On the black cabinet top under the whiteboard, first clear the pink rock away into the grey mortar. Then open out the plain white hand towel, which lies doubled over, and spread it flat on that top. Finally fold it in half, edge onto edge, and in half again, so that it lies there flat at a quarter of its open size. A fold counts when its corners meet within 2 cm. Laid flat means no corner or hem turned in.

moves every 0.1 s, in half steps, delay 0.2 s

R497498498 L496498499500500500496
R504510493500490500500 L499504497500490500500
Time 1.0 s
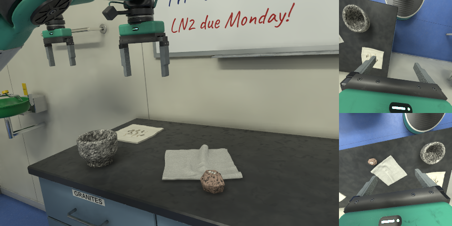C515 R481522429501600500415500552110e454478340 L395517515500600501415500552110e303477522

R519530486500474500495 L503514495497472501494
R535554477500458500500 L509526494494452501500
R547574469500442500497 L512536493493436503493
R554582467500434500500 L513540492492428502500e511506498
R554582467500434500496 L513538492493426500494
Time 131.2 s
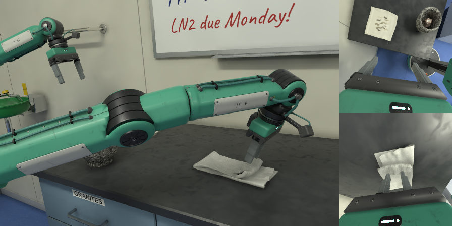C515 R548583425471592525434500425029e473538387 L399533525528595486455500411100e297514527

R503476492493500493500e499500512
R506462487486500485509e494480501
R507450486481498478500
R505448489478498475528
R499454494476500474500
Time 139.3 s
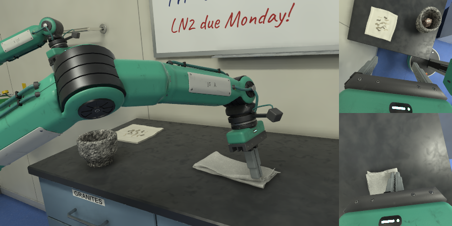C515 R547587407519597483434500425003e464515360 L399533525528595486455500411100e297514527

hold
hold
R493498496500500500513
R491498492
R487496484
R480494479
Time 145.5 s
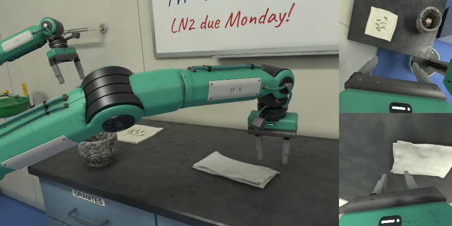C515 R560581418509598518411499546050e469524371 L399533525528595486455500411100e297514527

R501526496501500498474
R499528497
R498524499
R496520499
R496516499
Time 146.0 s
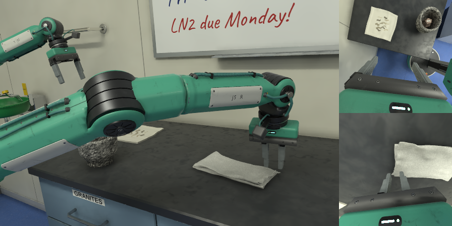C515 R561586418509598519411500546024e470526370 L399533525528595486455500411100e297514527

R497508498
hold
R496496499
hold
hold
R496496499498500499520
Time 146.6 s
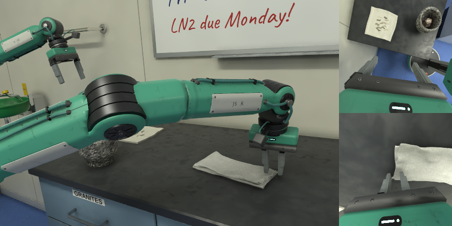C515 R561590418509598519411500546024e470528370 L399533525528595486455500411100e297514527

hold
R496496499500500500500
hold
R497498498502500501500
R496498499504500508500
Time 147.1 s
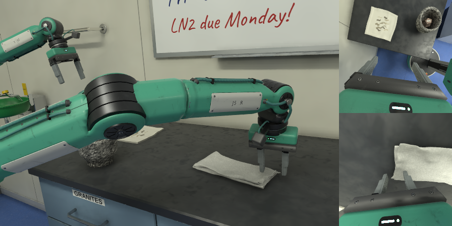C515 R561590418509598518411500546044e470527370 L399533525528595486455500411100e297514527

R492498502507500514497
R491498503507500512500
R491498503502500504497
R488496504
R486496503500500500497
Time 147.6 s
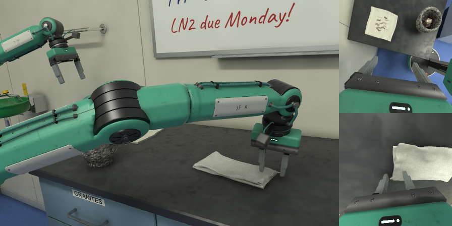C515 R560590419502597522412491546038e472531373 L399534525528595486455500411100e297514527

R487498501
R489498502500500500497e498494506
R489496505
R489496505
hold
